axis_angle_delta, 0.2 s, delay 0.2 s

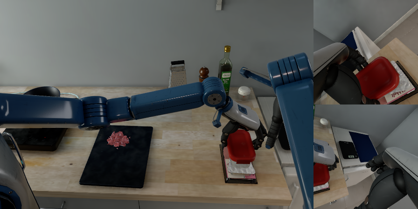R 832 -293 347, 0 0 -100, 100 0 0, 136, tips 21 -15 175, 30 148 177, 6 149 178, -18 150 173, -40 147 146. L 905 -117 119, 7 7 -99, -71 70 0, 96, tips 21 -7 177, 34 -125 178, 9 -125 178, -15 -61 79, -31 -60 72. Camera 151 -539 916, 51 63 -59, 76 -65 -4

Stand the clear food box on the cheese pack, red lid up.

right position: 0.0 0.0 0.0; rotation: -0.66 -0.75 -0.07 0.1; thumb: 0.0 0.0 0.0
left position: -0.8 0.7 6.6; gripper: 11.8; thumb: 0.0 1.2 0.0; index: 0.0 -1.3 0.0; middle: 0.0 -1.2 0.0; ring: 0.1 0.3 0.6; little: 0.1 0.3 0.6
